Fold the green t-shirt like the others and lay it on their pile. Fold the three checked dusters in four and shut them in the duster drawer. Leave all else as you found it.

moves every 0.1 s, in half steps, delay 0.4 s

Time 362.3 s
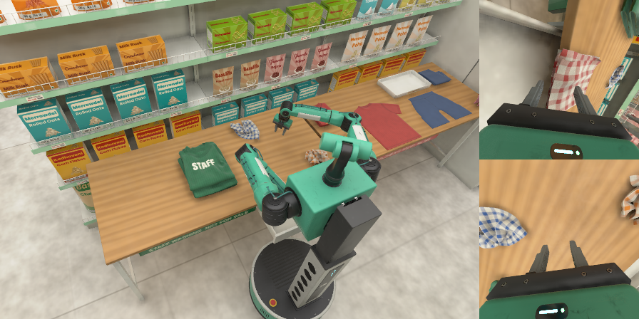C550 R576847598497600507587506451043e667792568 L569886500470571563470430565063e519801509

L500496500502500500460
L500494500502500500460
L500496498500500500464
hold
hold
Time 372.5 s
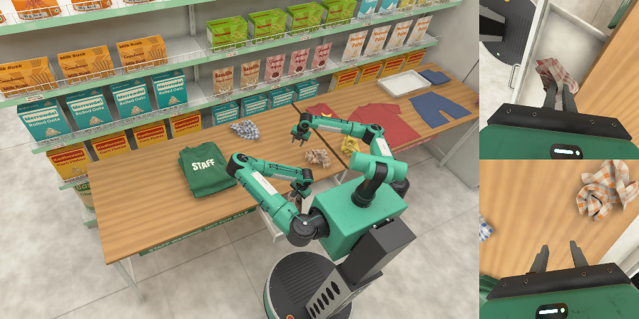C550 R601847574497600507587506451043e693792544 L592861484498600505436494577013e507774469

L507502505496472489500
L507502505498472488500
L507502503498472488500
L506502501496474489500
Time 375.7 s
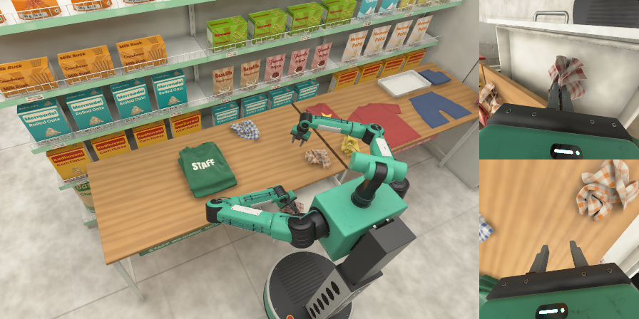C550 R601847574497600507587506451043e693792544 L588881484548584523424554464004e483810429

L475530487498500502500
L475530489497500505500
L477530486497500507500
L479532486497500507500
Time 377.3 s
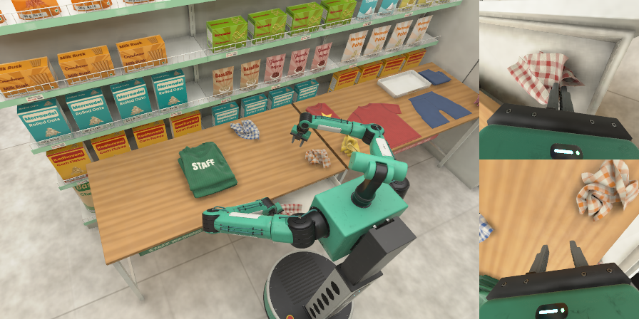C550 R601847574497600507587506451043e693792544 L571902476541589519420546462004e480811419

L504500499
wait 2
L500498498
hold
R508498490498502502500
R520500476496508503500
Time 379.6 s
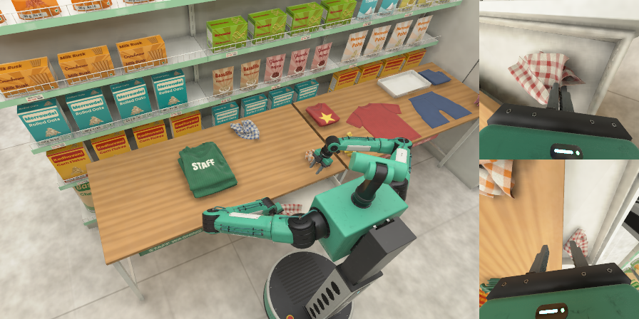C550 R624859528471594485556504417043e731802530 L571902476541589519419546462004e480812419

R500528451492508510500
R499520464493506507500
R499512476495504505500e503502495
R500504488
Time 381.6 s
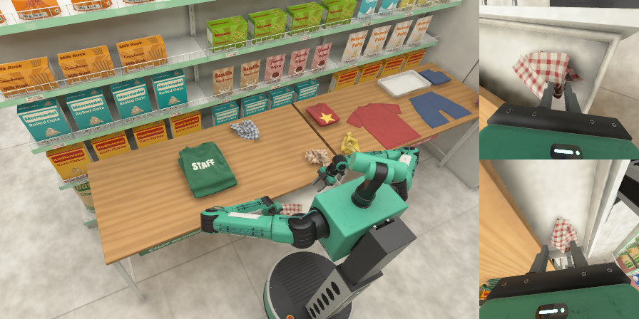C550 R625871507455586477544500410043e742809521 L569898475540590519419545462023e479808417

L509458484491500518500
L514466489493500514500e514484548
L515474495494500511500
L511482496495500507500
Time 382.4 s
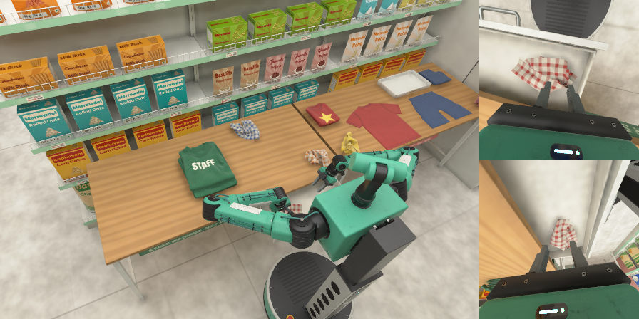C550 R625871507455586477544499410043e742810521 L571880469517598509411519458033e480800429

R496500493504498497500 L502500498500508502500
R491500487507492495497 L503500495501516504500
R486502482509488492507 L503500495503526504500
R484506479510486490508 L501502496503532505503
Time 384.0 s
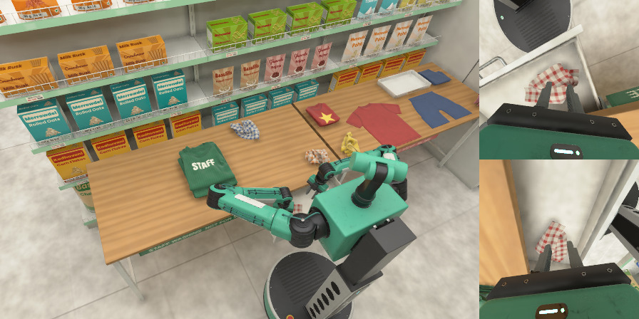C550 R616877497478597486570506429032e718818531 L573883468510599503403509522030e485795441

R493516487509486492500 L504510497501534504495
R493518487507488495500 L503512495501534504500
R491520487505490497500 L505514495501536504500
R491522487503490495503 L505516495501534504500
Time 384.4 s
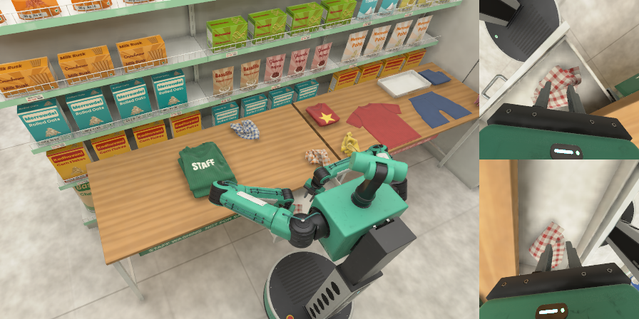C550 R614881494486599492578506438028e708820533 L574885467507600502412505547033e488794445

R494524489503490495500 L503518495501534504500
R494526491504490497496 L503520495501534504500
R496528491504490497500 L503522495501534504500
R496528491505490497500 L505524497501534504500e513512514
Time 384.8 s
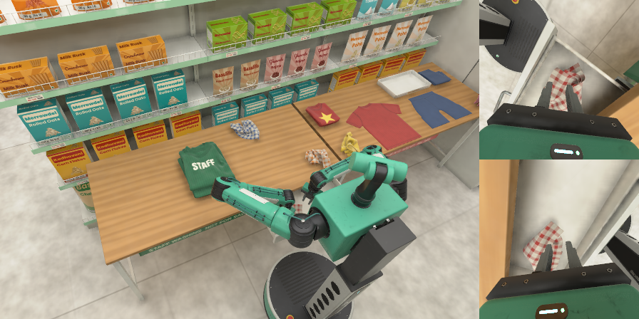C550 R612885492491599496584505446028e701823534 L575888467505600501427502568028e490793450

R494530491505490495500 L505526495501534504500e509526502
R494532491503490495500 L505528493501534504500e505534497
R496530493504490497500 L503524495500532502500e506526499
R499526494504492497503 L503520495500526502503e504524499
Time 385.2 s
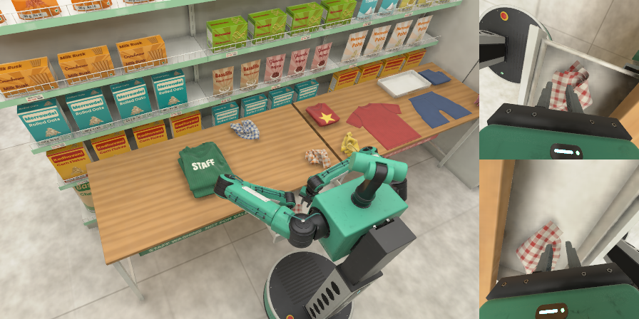C550 R611891490494600498588504452027e697825533 L576893466502600501447500585028e494793454

R499518496504494499500 L504514497500520502500e504516501
R501512496502496500495 L503510495500514502496
L502504498
L502502498500502500500
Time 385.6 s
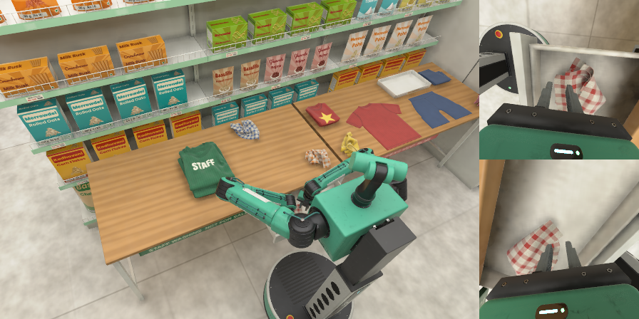C550 R610898488497600500591503459027e692828532 L576898465500600501469499595029e496799455

hold
hold
hold
hold
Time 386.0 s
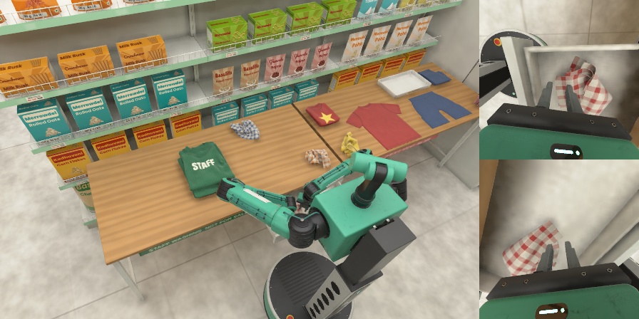C550 R610901488498600501592502461025e691829531 L577901465499600501477499597027e497802455

R502518498 L502516500502500502500
R505538497 L502534500504500501500e503540485
R507546496500498500500 L502542498506500501500e498556472
R506540499 L502540498506500501500e502546477
R504526497 L502524498e504524491
Le502506498
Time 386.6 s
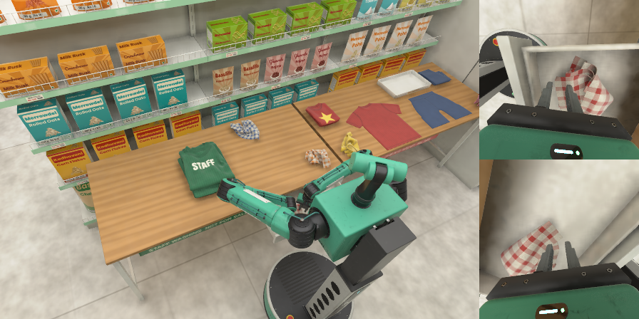C550 R610903488498600501592502461025e691830531 L577903465499600502477498597027e497803455

hold
hold
hold
hold
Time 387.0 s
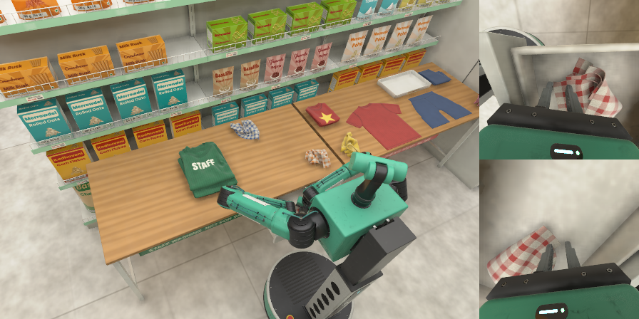C550 R611911488498600501592502462025e692833529 L577910465498600505477495597027e497812451

R500498500 L500500500
R498498500
R498500500 L500502498
R500502500 L500502498
R500504498 L500502498
L502502500
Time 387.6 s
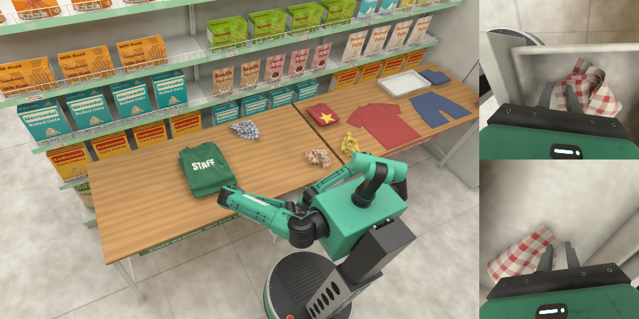C550 R611911488498600501592502462025e692833529 L577910465499600505477495597027e497812451

R502502498 L502504500
R502502500500502502496 L500502500500500500495
R498504500
R496502501500500500492 L498502502500500500492
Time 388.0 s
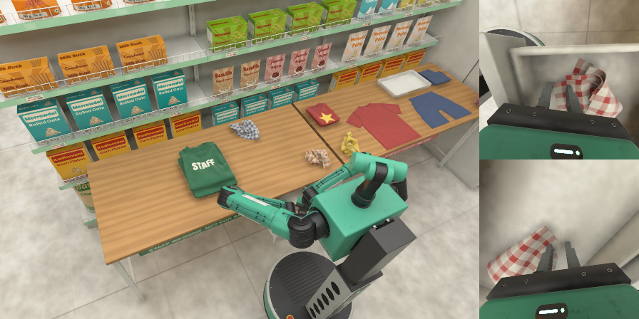C550 R610911488498600501592502462025e691833529 L577911465499600505477495597027e497812451

R496502501 L499502504
R496502501500500500494 L499502504498500500497
R496502501 L499502504
R498502500500500500497 L499502504500500500496
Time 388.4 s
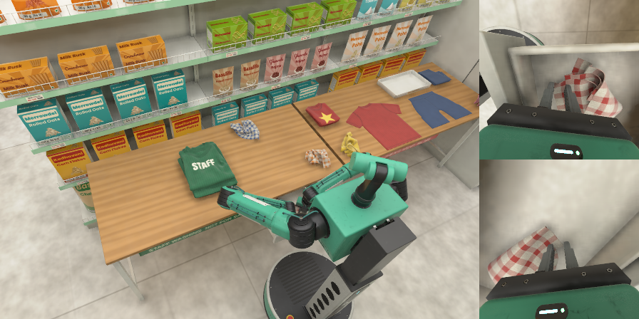C550 R610912488497600501592503461016e692834528 L577911465499600505477495597015e497812451

R496502501 L499502504
R496502501500500498495 L499502504500500500495
R496502501 L499502506
R496502501 L499502504
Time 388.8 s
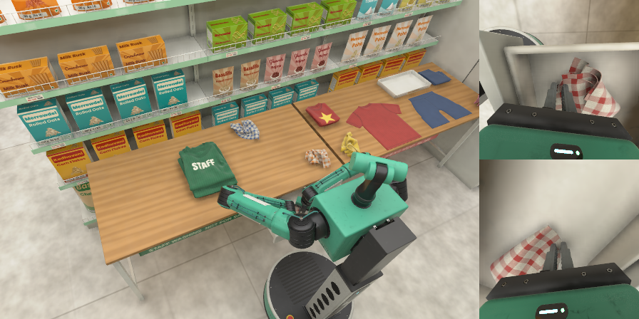C550 R609912488497600501592503461003e691834529 L577911467498600505477495597005e497812451

L498502502
R500502500
hold
hold
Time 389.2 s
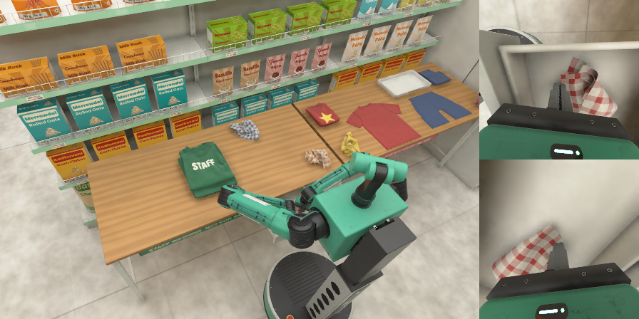C550 R608912489498600501592503461000e690834529 L577911468498600505477495597002e498812452

hold
R500494500
R500486500500500500514
R502478500
R504476497500500502520
R509482494504498507500
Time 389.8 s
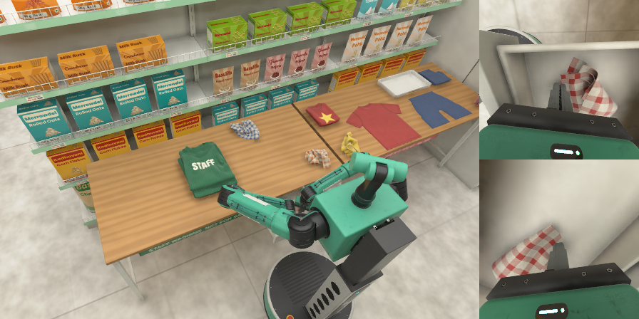C550 R608912489498600501592502461000e689834529 L577911468498600505477495597002e498811452

R515490495504498511500
R513498493
hold
hold
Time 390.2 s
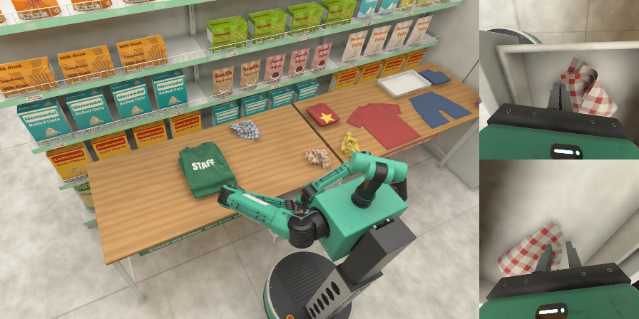C550 R608907489496600501592504461028e690832530 L576911468498600505477495597002e498811452

hold
hold
hold
hold
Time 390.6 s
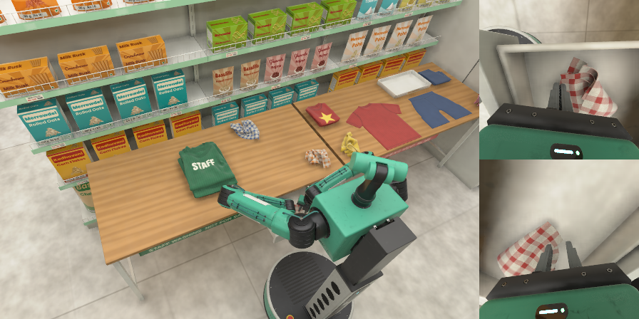C550 R610907488492600503592508462028e694832529 L577911468498600505477495597002e497811452

R502500500
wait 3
R504514497
R505526495502500502500
R505520495
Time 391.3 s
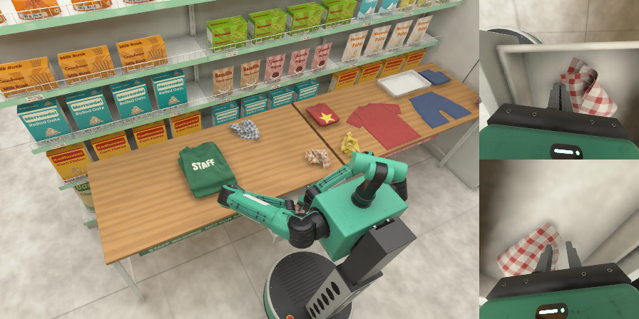C550 R610907488492600503592508462028e694832529 L577911468498600505477495597002e497811452

hold
hold
hold
R500500500
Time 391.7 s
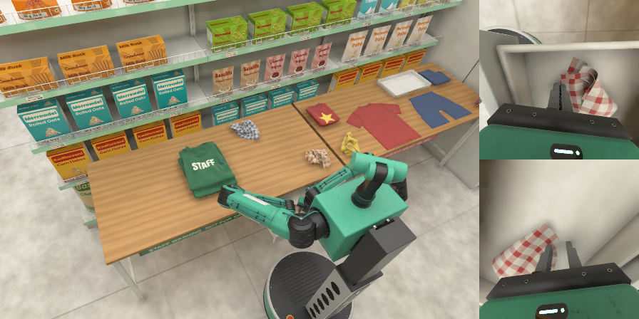C550 R611911488492600503592509462028e695833528 L577911468498600505477495597002e497811452

R498500500498502498500
R498500500
R500500500
R502502500
R502504500
R498504500500500500495
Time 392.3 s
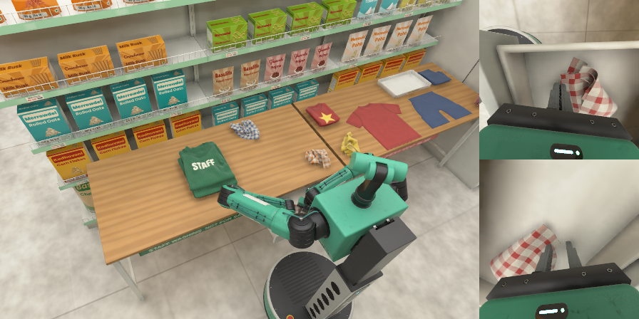C550 R611911488492600503592509462028e695834528 L577911468498600505477495597002e497811452

R496502501
R492502502500500502494
R492502502
R494500499500500502491
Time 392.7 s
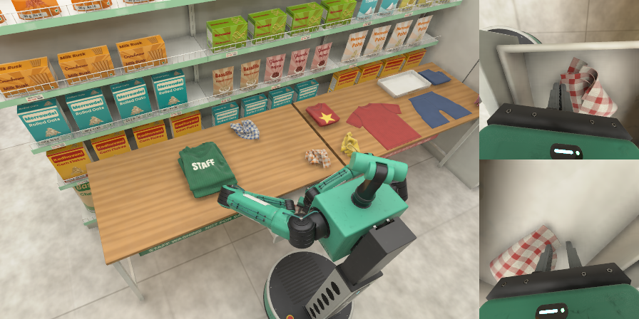C550 R611912488492600503592508461028e695834528 L577911468498600505477495597002e497811452

R494500501500500500491
R496502501500500500497
R496502501
R496502501500500500495
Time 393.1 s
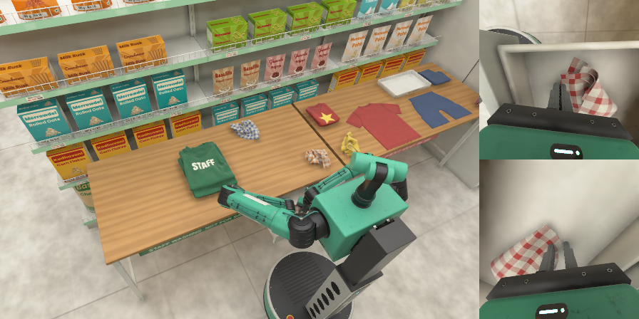C550 R610912489492600503592508461018e694834528 L576911468498600505477495597002e498811452

R494502501
hold
hold
hold
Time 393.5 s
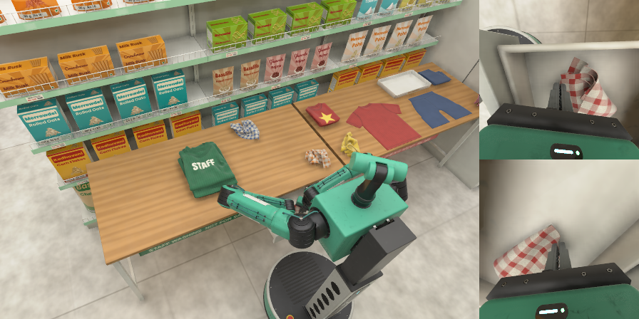C550 R609912489492600503592509461004e693834528 L576911468498600505477495597002e497811452

hold
R500502498
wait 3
R502490500500508498500 L500492498
R502478502500518498500 L498482498498498498500
R503466505497526496500 L496470501496498499500
R504458509497532495500 L496462503
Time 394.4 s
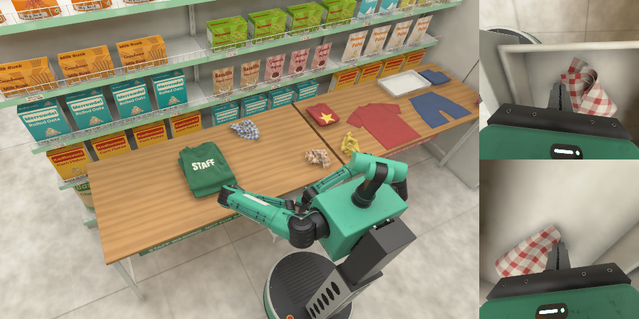C550 R608912489492600503592508461002e693834528 L576911468498600505477495597002e498811452

R506454509497534495500 L497460505498498498500
R506454509497534495500 L498460502496498499500
R504456511497536495500 L497460505496498499500
R504458511497536495500 L497462505496498499500
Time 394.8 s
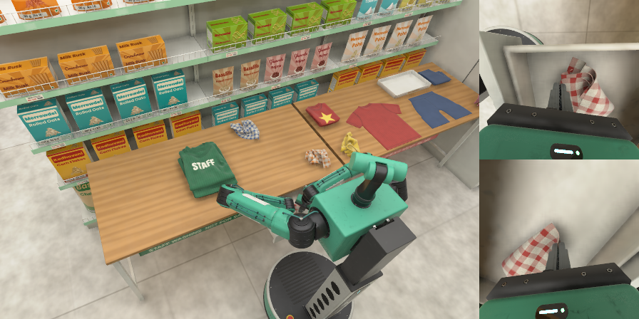C550 R608908490494600502587507451002e693834528 L576907468499600503476497597002e496809451

R504460509497536496500 L497462505
R504460509498536498500 L497462505498496500500e495470503
R504462509500534498500 L495462507e492468502
R504464509500534500500 L495462507500496500500e491472498
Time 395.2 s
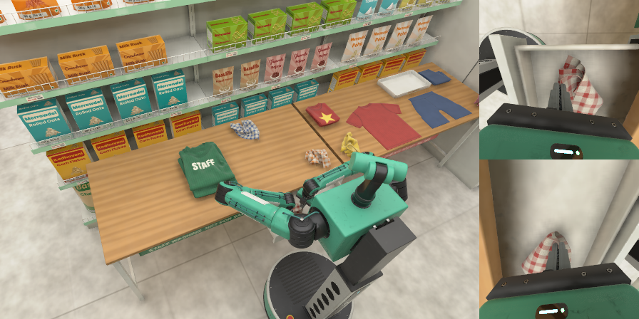C550 R609898493498600501571502430002e694832529 L575899469500600501475499597002e494803451

R504464509500536500500 L493464507500496500500e491476496
R506466509500536500500 L491466508500494500500e491476494
R504466511500536500500 L489466508
R504466511500536500500 L491464508500496500500
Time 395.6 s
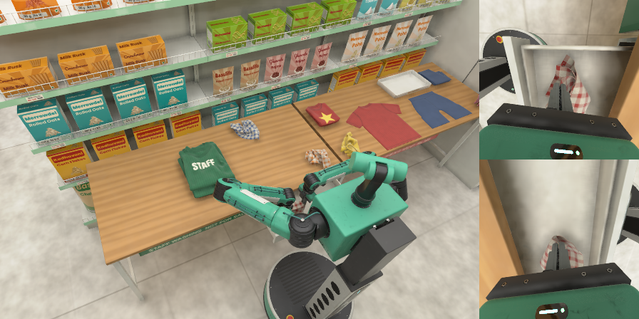C550 R610890495500600499551499414002e696831529 L574891471500600499473501596002e492797451

R504468509500536500500 L493464507500496500500
R506468509500536500500 L493464507500496500500
R506466511500534500500 L494466509500496500500
R505466513500534500500 L494464509500494500500
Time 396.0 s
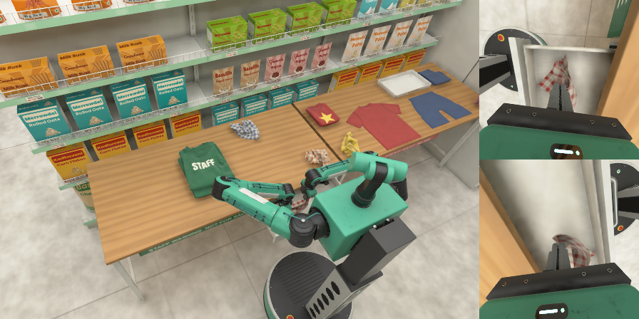C550 R611882498500600499526499403002e698831529 L572883473500600499470501595002e490792450

R504464511500536500500 L493462507
R502462512500536500500e498488509 L493460507500496500500
R502460510502536500500e493474518 L494460509500496500500
R502460508500536500500e493464524 L492460510500496502500
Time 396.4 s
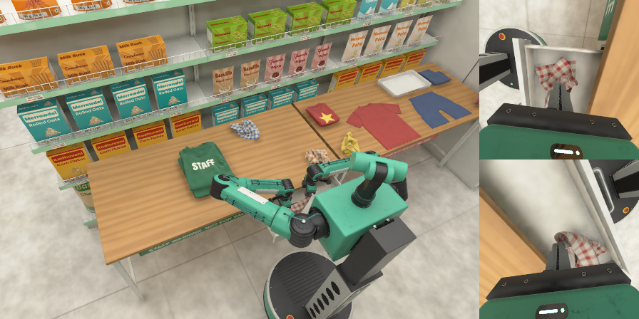C550 R612875500499600499499499400002e699830529 L571876475501600499467501594002e489787449

R501458506500536500500e495456524 L491460508e495468495
R503456505500536500500e496456521 L493458505500496500500
R503454505500534500500e497464517 L495456505
R504456507500534500500e497464517 L495458507500496500500
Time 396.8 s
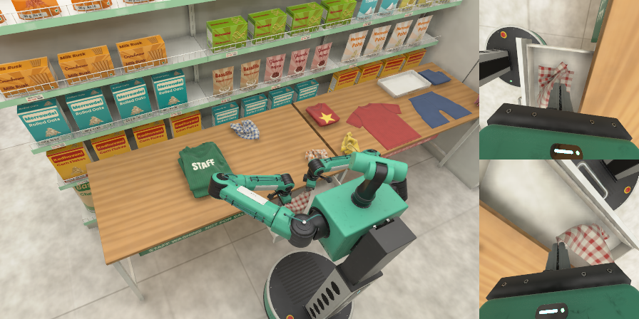C550 R612867503499600500473500404002e699827531 L569867477501600499464501593002e487781447

R502454510500536500500e498454519 L494456511
R502454508500536500500e500448520 L494456511500496500500
R504456507500536500500e500448518 L496456509500496500500
R504458507500536500500e500462512 L495456507
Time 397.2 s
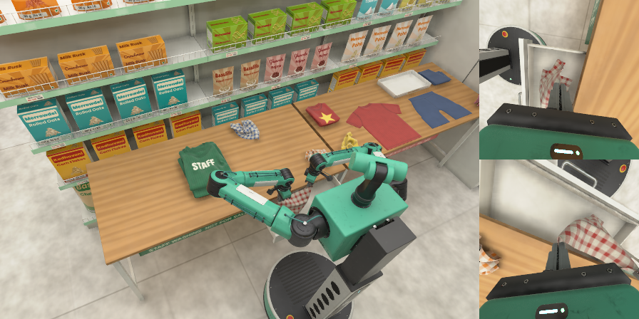C550 R612858504499600500448500414002e698819536 L567859479500600500462501592002e486775445

R502456510498536500500e500474508 L494456509500498500500
R500454510498536500500e500464510 L494456511500496500500
R500456510498534500500e502454512 L494456511
R500456510498534502500e504460507 L492454512500498498500
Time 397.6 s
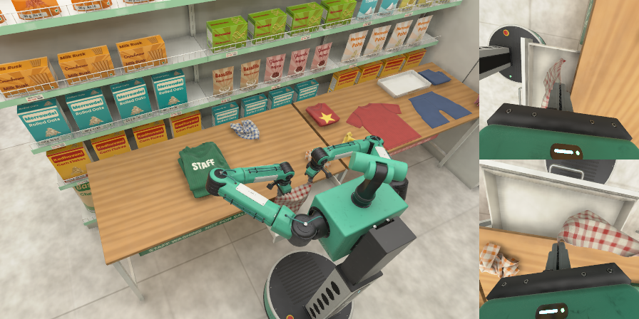C550 R613849507499600500427500431002e698808540 L566849482500600500459501591002e485769444

R500456510496536503500 L492456512502500498500
R498456511496536503500 L493456514502500498500
R498456513496536503500 L493456514502500498500
R498456513497534505500 L493456514502500498500
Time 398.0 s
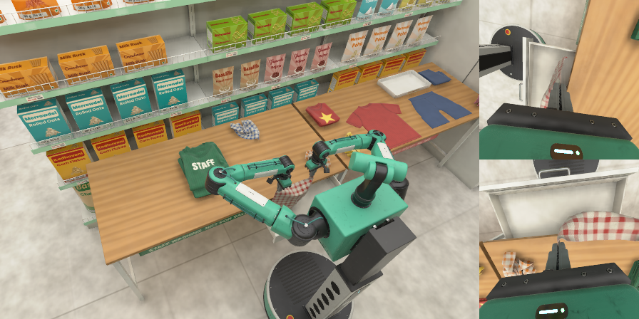C550 R613840509499600500412499453002e698800542 L564840484500600500458501591002e485764442

R498456513497534505500 L495456515502500498500
R499456515496536503500e509462504 L495456515502500498500
R499456515496536503500e511448504 L493456516502500498500e500480492
R497456515496534503500e509458502 L491458516502498498500
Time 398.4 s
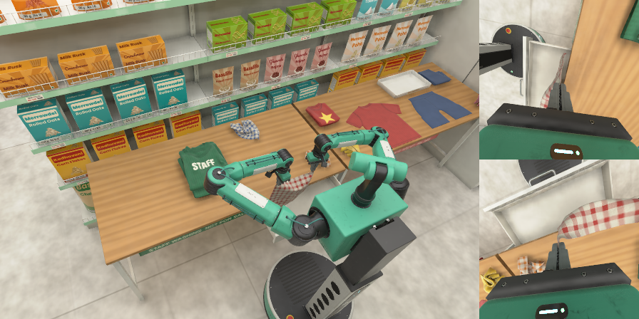C550 R612830512496600498403496478002e699795543 L563831487502600500457501590002e484760438

R497460515496532503500e506476501 L493460516502500498500
R496466513496528503500 L495466515502500498500
R496476511498520502500 L496472511
R497482507500514502500 L495480507
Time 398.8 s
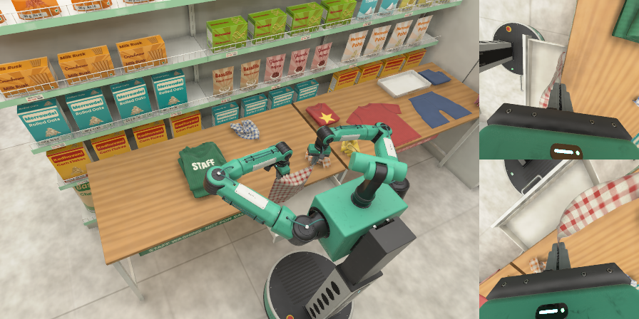C550 R612821516493600497400493504002e702788544 L561821491504600501458501591002e484756436

L498490502
R502496498
L502498498
L502498498500500498500
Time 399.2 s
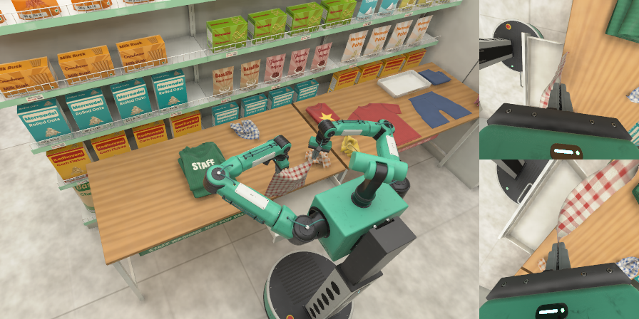C550 R611814518490599496403492523002e702783544 L560815494506600502457501590002e484753435

hold
hold
hold
hold
